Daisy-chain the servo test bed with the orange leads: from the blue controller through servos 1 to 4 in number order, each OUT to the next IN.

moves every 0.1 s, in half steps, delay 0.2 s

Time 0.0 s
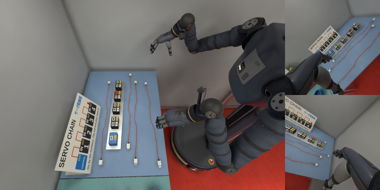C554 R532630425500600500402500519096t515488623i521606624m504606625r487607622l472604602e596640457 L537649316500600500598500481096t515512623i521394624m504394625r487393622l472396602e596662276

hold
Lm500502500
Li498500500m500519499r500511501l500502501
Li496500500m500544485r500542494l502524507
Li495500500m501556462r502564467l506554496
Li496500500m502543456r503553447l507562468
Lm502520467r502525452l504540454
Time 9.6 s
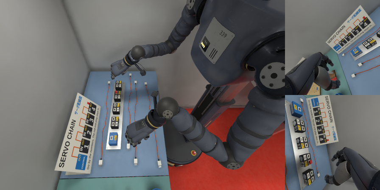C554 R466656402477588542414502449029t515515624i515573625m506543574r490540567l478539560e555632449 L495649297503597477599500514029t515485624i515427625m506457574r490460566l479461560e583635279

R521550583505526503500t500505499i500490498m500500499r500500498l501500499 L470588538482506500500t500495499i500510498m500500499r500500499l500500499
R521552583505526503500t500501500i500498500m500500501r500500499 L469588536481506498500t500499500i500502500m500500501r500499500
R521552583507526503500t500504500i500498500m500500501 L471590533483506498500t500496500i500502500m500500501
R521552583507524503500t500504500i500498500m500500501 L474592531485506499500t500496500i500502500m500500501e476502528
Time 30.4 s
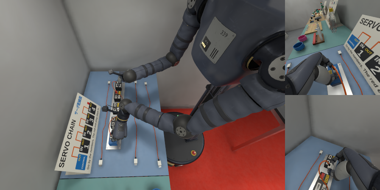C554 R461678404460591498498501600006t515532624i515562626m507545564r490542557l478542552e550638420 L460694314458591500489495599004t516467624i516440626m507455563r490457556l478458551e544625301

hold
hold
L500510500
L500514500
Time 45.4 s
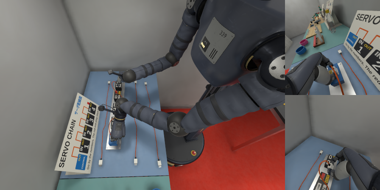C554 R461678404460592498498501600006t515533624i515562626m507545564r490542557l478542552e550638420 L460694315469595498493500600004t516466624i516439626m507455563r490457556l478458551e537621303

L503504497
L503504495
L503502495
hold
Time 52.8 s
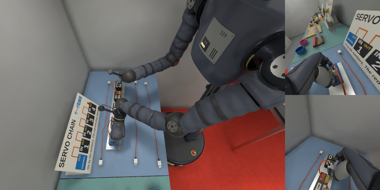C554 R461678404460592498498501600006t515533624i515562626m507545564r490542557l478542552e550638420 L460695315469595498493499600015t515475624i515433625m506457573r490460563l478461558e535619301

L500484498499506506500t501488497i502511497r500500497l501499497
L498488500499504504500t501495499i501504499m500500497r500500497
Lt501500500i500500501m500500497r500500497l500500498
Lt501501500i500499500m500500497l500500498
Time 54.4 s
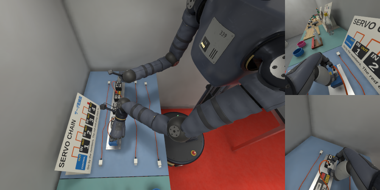C554 R461678404460592498498501600006t515533624i515562626m507545564r490542557l478542552e550638420 L459692314465594499498500600005t515467624i516438625m506456565r490458558l478458553e537620297

Lt501488496m500499499r499499499l500500499
hold
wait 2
Rt500506499i501492498
L502500501
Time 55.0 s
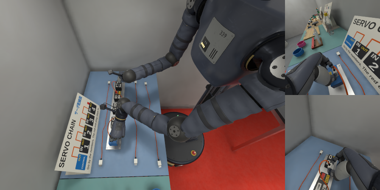C554 R461679404460592498498501600006t515533624i515562626m507545564r490542557l478542552e550638420 L459692314465594499498500600006t515467624i516439625m507455563r490457556l478458551e537620297

L502504501
L500508502
L500512502t501487496i502513496
L502516500t501484495i502516494
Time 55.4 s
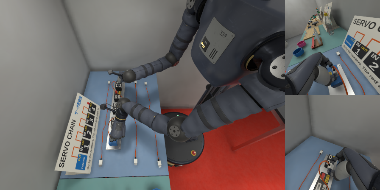C554 R461678404460592498498501600007t515532624i515562626m507545564r490542557l478542552e550638420 L459692314464593499498500600006t515467623i516438625m507455563r490457556l478458551e537620297

L502518500t501481494i503519493
L500518500t502479492i504522491
Lt502475491i504524490
L502510500t502473489i504527488
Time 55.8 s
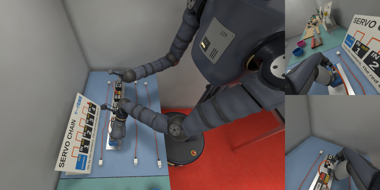C554 R461678404460591498498501600007t515532624i515562626m507545564r490542557l478542552e550638420 L459694315464593499498500600005t516467623i516439624m507455563r490457556l478458551e537620298

L498504499
L496502499i498527487
L498504499500500500500
hold
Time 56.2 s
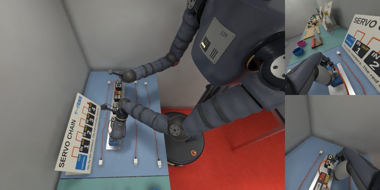C554 R461678404460592498498501600007t515532624i515562626m507545564r490542557l478542552e550638420 L459693315464593499497500600004t516466624i518439625m507455563r490457556l478458551e537620298

Lt504473489
hold
L498500500
hold
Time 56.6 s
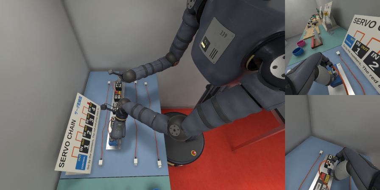C554 R461678404460592498498501600007t515532624i515562626m507545564r490542557l478542552e550638420 L459693315464593499497500600004t515466624i516439624m507455563r490457556l478458551e537620298

L500502500
hold
hold
L500500500
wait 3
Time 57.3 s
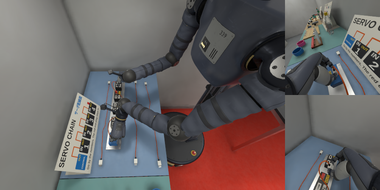C554 R461679404460592498498501600007t515532624i515562626m507545564r490542557l478542552e550638420 L459693315464593499497500600004t515466624i516439624m507455563r490457556l478458551e537620298

Lt503483494i502517494
L500504500t500497499i500503499
Lt500501500i500499500
L502504500t500503500i501498500
Lt500503500i500497500
Li500498500
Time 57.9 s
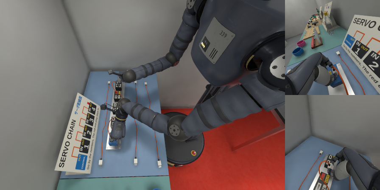C554 R461678404460592498498501600007t515532624i515562626m507545564r490542557l478542552e550638420 L459693315464593499498500600006t515468624i516437625m507455563r490457556l478458551e537620298

hold
Lt500503500m500501504r500502503l500500502
Lm500502507r500502507l501502505
Li499499501m500502508l500501503
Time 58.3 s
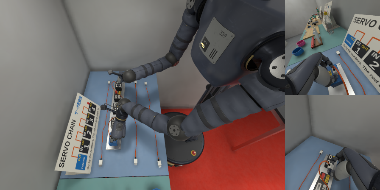C554 R461679404460592498498501600007t515532624i515562626m507545564r490542557l478542552e550638420 L459694315464593499497500600011t514471624i516435625m507455564r490458556l478458552e537620298

Rt502508498 L500498500m500500506r500500503l501502505
L500496500m500499504r500500502l501501504
L500494498t501501501m500500502r500500502l501501503
L502492500m500500502r500501503l500500502
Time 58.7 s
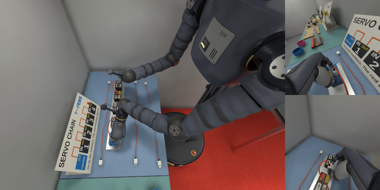C554 R461679404460592498498501600006t515532624i515562626m507545564r490542557l478542552e550638420 L459694315464593499497500600013t514473624i515433626m507457572r490459562l478461557e537620298

L506488501i500500499r500500502l500500501
L510482500r500500502
L515472501i500499500
L516462500
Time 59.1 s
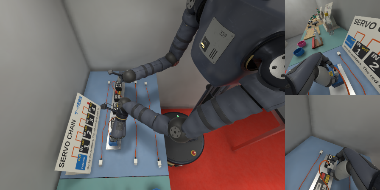C554 R461679404460592498498501600006t515532624i515562626m507545564r490542557l478542552e550638420 L460691315464593499497500600014t515474625i515433625m507457574r490460565l478461559e537620297

L521454495
L528446481
R500500490 L535444465e520496436
R501500467 L543450447e527492424
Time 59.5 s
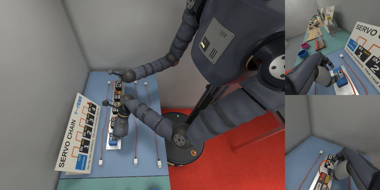C554 R461679404460592498498501600006t515532624i515562626m507545564r490542557l478542552e550638420 L466680313464593499497500600014t515474625i515432626m507457574r490460566l478461559e541621287

R501500442t500507498 L548458433e537492420
R502500419502500500500 L549460429e543488422
R503500405e474490442 L552458431e546484426
R502500401e459486456 L552458432e547480428
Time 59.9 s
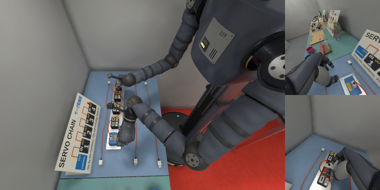C554 R461679392460592499498500600006t515532624i515562626m507545564r490542557l478542552e548637412 L476670300464593499498500600014t515474625i515432626m507457574r490460566l478461559e549619270

R500506403e447482465 L545464438e543480437
R501516407500500500500t500509497i501491497e444476464 L533474455e533482455
R502522419t501510497i502489497m500500499r500501499l501500499e450474462 L519484475
R500526447500498500500t501512496i502488496e463480474 L507492488
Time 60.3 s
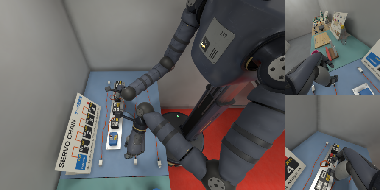C554 R461680373459591499498500600006t515532624i515562626m507545564r490542557l478542552e540635405 L485663287464593499498500600014t515474625i515432626m507457574r490460566l478461559e557616258

R500522473t501513496i502486496e478488487
R500512492t502515495i502485495e491494496
Rt502514496m500500499
Rt501509497i501491497r500500499
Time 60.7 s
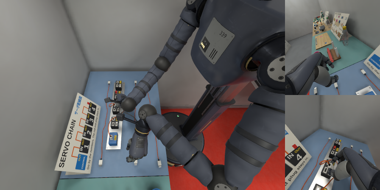C554 R462685363459591500497499600006t515533624i515562626m507545563r490543556l479542551e532630398 L487661285464593499497500600014t515474625i515432626m507457574r490460566l478461559e559614255

Rt501506498i501493498
R496504499t501507498m500500501r499500500
R483516498498502500500r500500501l500500501e478488495
R472522496e465480490
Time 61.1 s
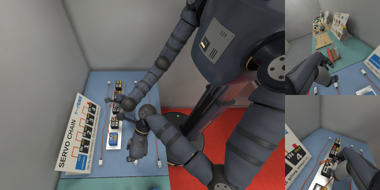C554 R462685363459591499497500600006t515532624i515562626m507545563r490543556l479542551e532630398 L487661285464593499497500600014t515474625i515432626m507457574r490460566l478461559e559614255

R467524498t501508498i501492498e462476486
R471518499t501510497i501490497e468480487
R485508499t501511497i502489497r500500499l500500499
Rt501510497i502490497m500500499
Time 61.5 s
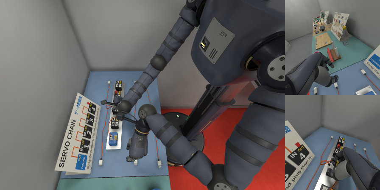C554 R455690362459591499498500600006t515532624i515562626m507545563r490543557l478542552e524625395 L486661285464593499497500600014t515474625i515432626m507457574r490460566l478461559e559614255

Rt501507498i501493498
Rm499500500l501500500
Rr499500501
Rt501510497i501490497m500500501l501500501
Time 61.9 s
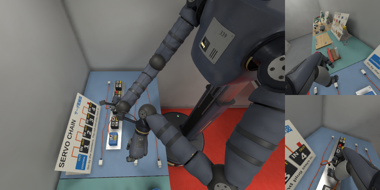C554 R454690362459591499498500600006t515532624i515562626m507545563r490543556l478542551e523625395 L487661285464593499497500600014t515474625i515432626m507457574r490460566l478461559e559614255

R500504500t501514496i502486495
R500508500t502514496r500500499e491494498
R500508500l500500499e488492501
R502506501m500500499r500501499e492496502
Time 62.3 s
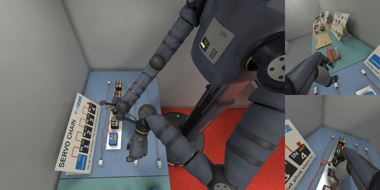C554 R454691362459591499498500600006t515533624i515562625m507545563r489543557l479542552e524625395 L487661285464593499497500600014t515474625i515432626m507457574r490460566l478461559e559614255

R509504502e497502507
R513502501t501516495i503483495e498504509
R515502501t501520493i504480493e498504511
R515504501t500523491i504477491e498502509
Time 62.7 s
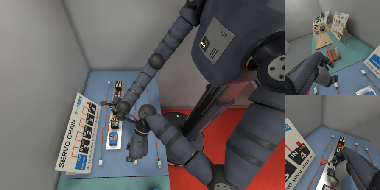C554 R455691362459591499498500600005t516533624i515562625m507545563r490543556l478542551e522624397 L487661285464593499497500600014t515474625i515432626m507457574r490460566l478461559e559614255

R516504500t500525490i504474489e500502508
R515504503t501527488i504471486e498504509
R511506502t502529487i506470486
hold
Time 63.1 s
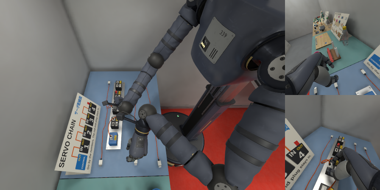C554 R458691362458591499498500600005t516534624i515561625m507545563r490543556l478542551e521624399 L487661285464593499497500600014t515474625i515432626m507457574r490460566l478461559e559614255

Rt501529487
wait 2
R509506502
R513506501
Re498500500
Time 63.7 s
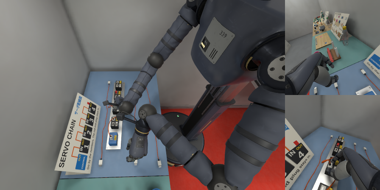C554 R458691362458591499498500600004t516534624i516561625m507545563r490543556l478542551e521624399 L487661285464593499497500600014t515474625i515432626m507457574r490460566l478461559e559614255

hold
hold
R502506501
R502508501
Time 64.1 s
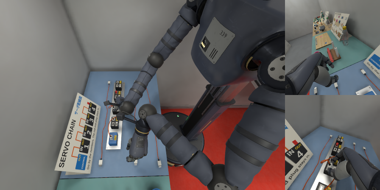C554 R459691362458591499498500600004t516534624i515561625m507545563r490543556l478542551e521624400 L487661285464593499497500600014t515474625i515432626m507457574r490460566l478461559e559614255

R502510501
R502512501
R502516501e495496495
R505520503e493496496
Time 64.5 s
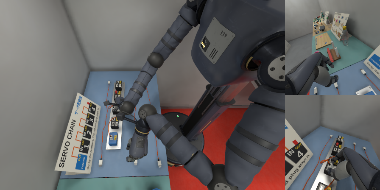C554 R459691362458591499498500600004t516534624i516561625m507545563r490543556l478542551e521624400 L487661285464593499497500600014t515474625i515432626m507457574r490460566l478461559e559614255

R505524503e497498495
R507526503e499498494
R507526503t502528487e498498492
R502510501e495498497
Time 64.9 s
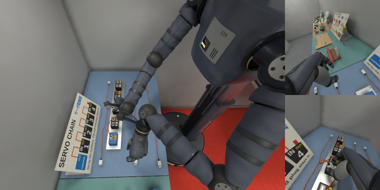C554 R459694362459591499498500600004t517534624i515561625m507545563r490543556l478542551e519623399 L487661285464593499497500600014t515474625i515432626m507457574r490460566l478461559e559614255

R504504501
R502500501
hold
hold
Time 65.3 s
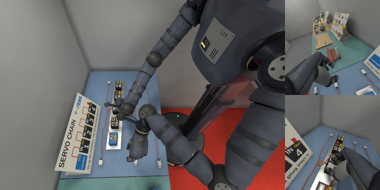C554 R459694362459591499498500600005t517534624i515561625m507545563r490543556l478542551e519622399 L487661285464593499497500600014t515474625i515432626m507457574r490460566l478461559e559614255

R502502501
hold
hold
R501488504503492497500 Lt500502500i500499500
